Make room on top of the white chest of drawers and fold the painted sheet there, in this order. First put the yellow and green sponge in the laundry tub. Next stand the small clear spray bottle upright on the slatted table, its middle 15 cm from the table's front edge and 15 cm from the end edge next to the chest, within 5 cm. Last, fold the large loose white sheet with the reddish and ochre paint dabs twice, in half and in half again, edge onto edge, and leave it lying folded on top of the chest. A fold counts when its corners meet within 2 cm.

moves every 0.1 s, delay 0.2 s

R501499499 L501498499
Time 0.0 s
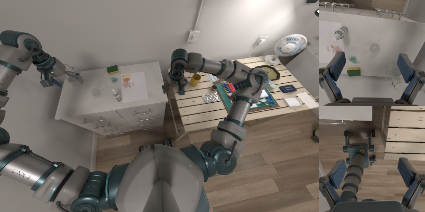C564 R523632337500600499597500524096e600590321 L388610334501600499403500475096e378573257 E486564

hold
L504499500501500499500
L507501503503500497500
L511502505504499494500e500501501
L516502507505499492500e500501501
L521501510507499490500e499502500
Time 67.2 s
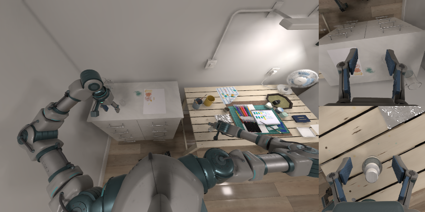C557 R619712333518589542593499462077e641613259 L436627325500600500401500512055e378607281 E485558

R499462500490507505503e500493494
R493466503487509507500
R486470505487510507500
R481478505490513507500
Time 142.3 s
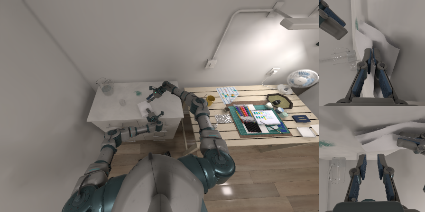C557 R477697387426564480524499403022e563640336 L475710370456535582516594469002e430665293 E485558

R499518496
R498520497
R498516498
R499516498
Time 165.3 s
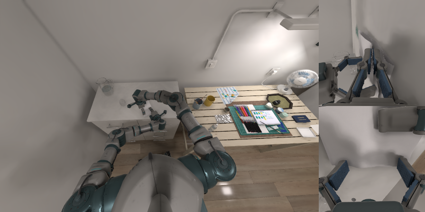C557 R463712369500600498541498409095e527625334 L481710373456536583517593469002e437665294 E485558

R501479498
R501476499
R501479499
R500487499
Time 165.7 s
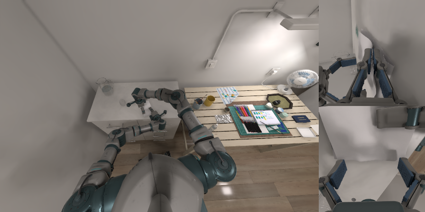C558 R463705369500600498541498409096e528621335 L481710373456536583517593468002e437665293 E485558

R500495498
hold
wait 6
R499496500500500500460
R497494502500500500460
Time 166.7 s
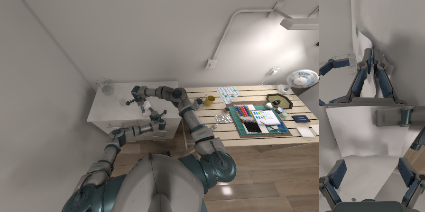C558 R463701369500600498541498409096e530618335 L481710373456536583517593468002e437665293 E485558

R497495501500500500460
R500498499500500500460
hold
hold
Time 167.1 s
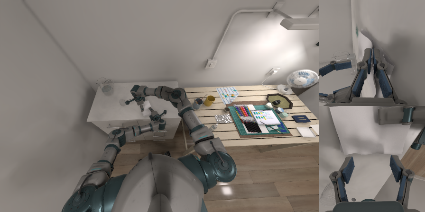C558 R462700370500600498541498409060e528618335 L481710373456536583517593468002e437665293 E485558

R500498499
R500500499
R500507499
R500515499
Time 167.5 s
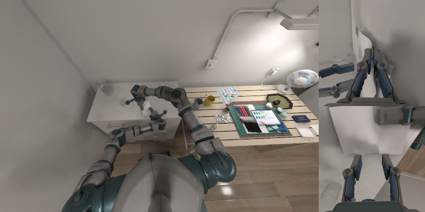C558 R462700370500600498541498409040e529618335 L481710373456536583517593468002e437665293 E485558

R500519499
R500517499501500500500
R500514498
R501513498
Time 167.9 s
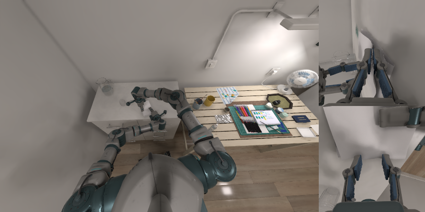C558 R462706370500600498541498409040e527622334 L481710373456536583517593468002e437665293 E485558

hold
R501506498
hold
hold
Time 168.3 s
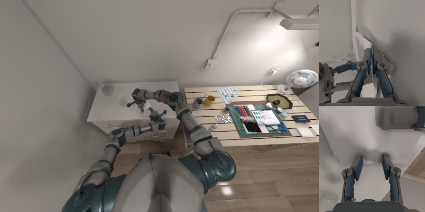C557 R462710370500600499541499409040e526625334 L481710373457536583517593469002e437665294 E485558

hold
L500496499
L500493499500500500512
L500491499
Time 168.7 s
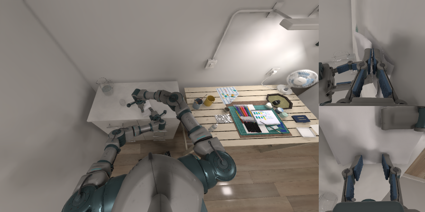C557 R462710370500600499541499409040e526625334 L481710373457536583517593469002e437665294 E485558

L500492499e501493506
R501503499e495502498 L500495499
L502497500
L507499501e510496504
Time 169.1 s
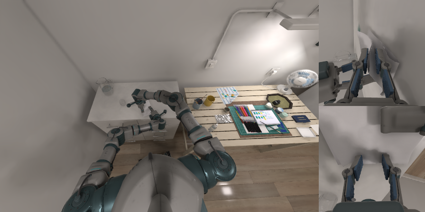C557 R462711370500600499541499409040e526625334 L481707373457535583517593469014e436663295 E485558

L514499503
L519498504
L520498504
L519499503
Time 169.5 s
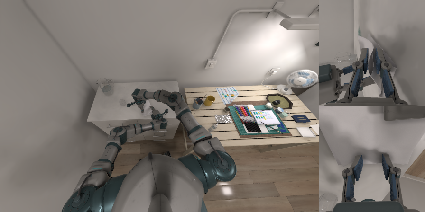C557 R462711370500600498541498409040e525624334 L485707374456535583517594469014e440661296 E485558

L516499503
L509499501
hold
hold
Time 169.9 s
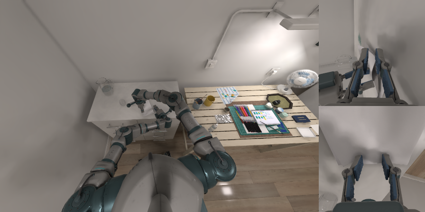C557 R462711370500600498541499409040e525624334 L493707376456535583517593469014e449661296 E485558

hold
R501500498500500499503 L499495499500500500503
R501497498500500499509 L500492498500500500506
R501497499 L501491496
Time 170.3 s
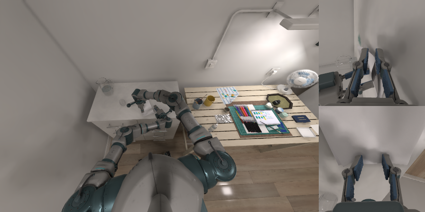C557 R462711370500600498541498409040e525624334 L493707376457536583517593469014e449661296 E485558

R500497499500500500504 L502490494501500500510
R500495498 L503491493
R501493498500500500503 L503492492500500501513
R501486498 L504493491
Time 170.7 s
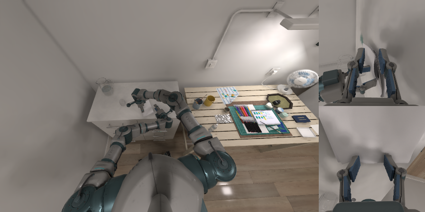C557 R462709370501600498541498409053e525623334 L494703374457535583517594469030e448660297 E485558

R500479498500500500504 L504495490500499500513
R501474499 L505495490
R501472499500500500505 L505495490500500500512
R503470499 L505495491
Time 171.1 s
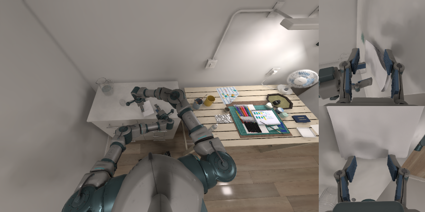C558 R462703370501600498541498409061e527620334 L496702370456535583516594469050e448660297 E485558

R505470500500500500504 L504495491500500500508
R504473501 L503496492
R503479500 L502497494
R502487499 L501497496
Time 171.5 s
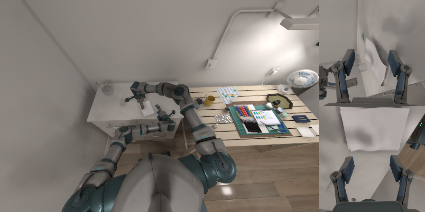C558 R464691370500600499541499409070e531612336 L498700367457536583516593468066e448660296 E485558

L500498498
hold
hold
R496505504500501500481
R492512511500501500460
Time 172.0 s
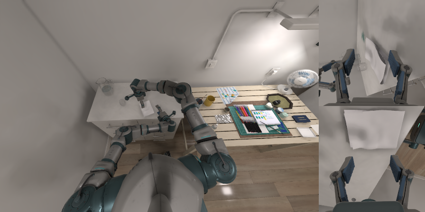C558 R464687371500600499541499409070e532609336 L498700366456535583516594469066e448660296 E485558

R490517514500501500460
R490518515500502500460
R491516514501502500468
R492512511
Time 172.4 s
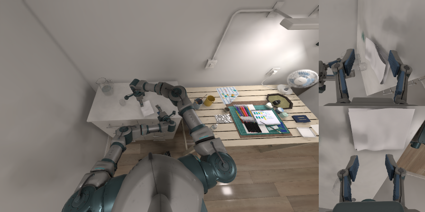C558 R461692375500600498540498408043e526615334 L498700366456535583516594468066e448660296 E485558

R495506505
R499502500
R501506498
R501513498
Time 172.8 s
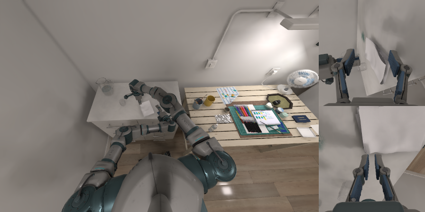C558 R458698380500600497538497408012e516623329 L498700366456535583516593468066e449660296 E485558

R500517498
R500517498
R501515498
R501511498
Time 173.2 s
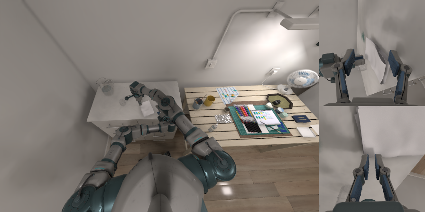C558 R458704381500600498538498408012e514627328 L498700366456535583516594469066e449660296 E485558

R501509497e480516483
R501508495e481515482
R502504495e489511489
hold
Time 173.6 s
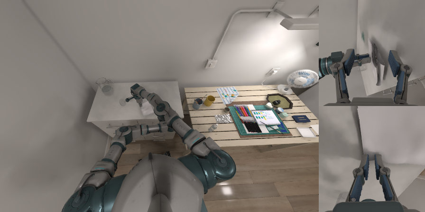C558 R458710381500600498538498408012e507633322 L498700366456535583516594469066e449660296 E485558

hold
hold
hold
hold
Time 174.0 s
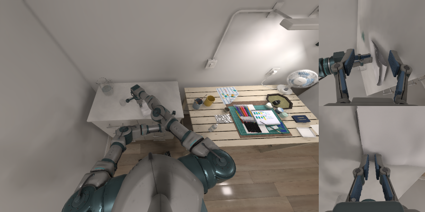C557 R458711381500600498538498408012e504636319 L498700366456535583516594469066e449661297 E485558

hold
R502503498502500500500e516492514
R502505498503500501500e527486522
R503503497e520491515
R503503497501500501500e507500505
hold
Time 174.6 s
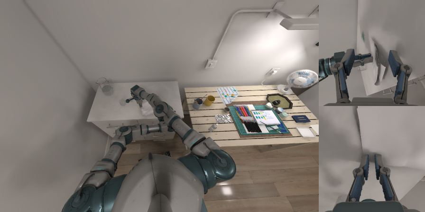C557 R458712381500600500538500408012e510632325 L498699366456535583516594469066e449660297 E485558

R502503497
hold
hold
R502500497500500500504
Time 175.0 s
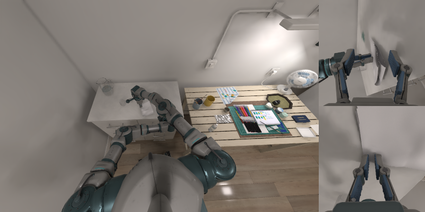C557 R458712381499600501538502408011e512631326 L498700366456535583516594469066e449661297 E485558

R502497497500500500509
R502497497
R502496497
R501493497
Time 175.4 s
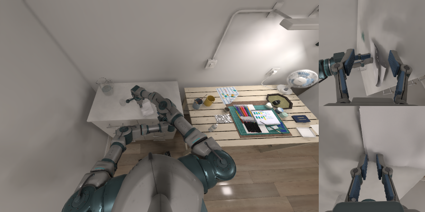C557 R458711381499600501538501408020e513630327 L498700366456535583516593469066e449661297 E485558

R501491498500500500504
R501487497
R502483497
R503480498
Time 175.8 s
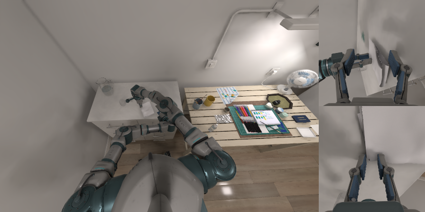C558 R458709381499600501538501408024e514628328 L498700366456535583516594469066e449661297 E485558

R503480497500500500510
R506479497
R509479496500500500511
R512478497
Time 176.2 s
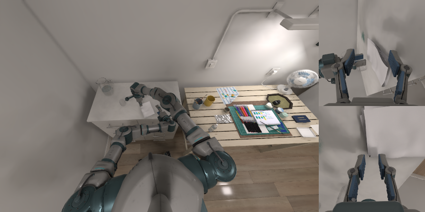C558 R459702380499600502538502408032e518621331 L498700366456535583516594469066e449661296 E485558

R512478497499500500508
R511481497
R509484497
R506490498
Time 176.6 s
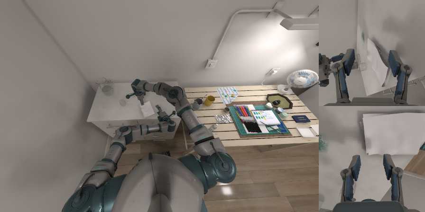C558 R463693380499600502538502408049e526612334 L498700366456535583516594469066e449661296 E485558

hold
hold
R499499498
hold
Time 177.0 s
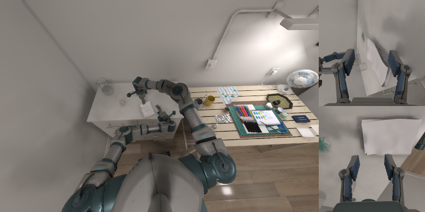C558 R466689380499600501539501408050e529609335 L498700366456535583516594469066e448661296 E485558

hold
L501488496500500500503
L502478493500500500511
L504473489
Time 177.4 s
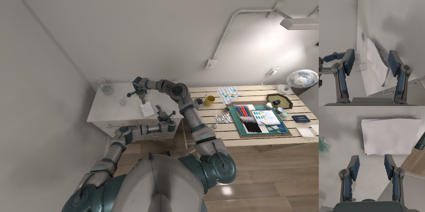C558 R466689379499600501539501408050e529609335 L498699366456535583516593468066e448661296 E485558

L505473485501500500512e500487508
L507473481e502480511
L508474479500499500511e505475512
L508477481e507476511
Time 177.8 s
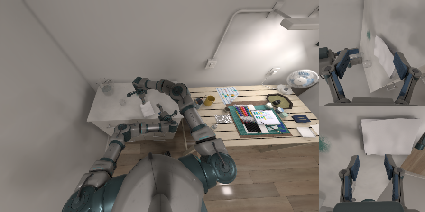C558 R466689379499600501539501408050e529609335 L501688361457535583516594469089e447656299 E485558

L506482485e506481508
L503489491e504489504
hold
hold
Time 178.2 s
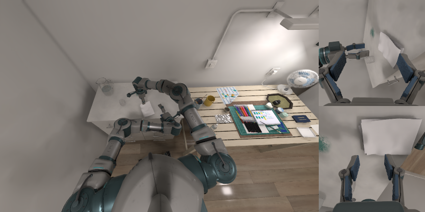C558 R466689379499600501539501408050e529609335 L504680354457535583517594469095e449647303 E485558

hold
R503504496500500500480 L491504495502501501497
R506511493499499499500 L482511491504502502490
R507515492 L473517487506502503500
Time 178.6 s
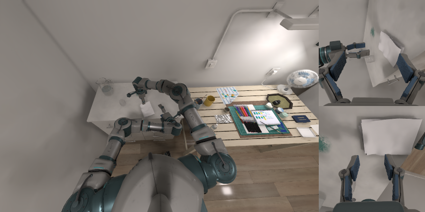C558 R466690379499600501539501408050e529609335 L504680353456535583517594469095e450646304 E485558

R507514492499498499500 L468521485507503503493e481491504
R507512493499498499500 L468524485507503503500e489482507
R506512494 L472525488507502504500e498485505
R504515496499499500500 L479525492507501504500e506495502
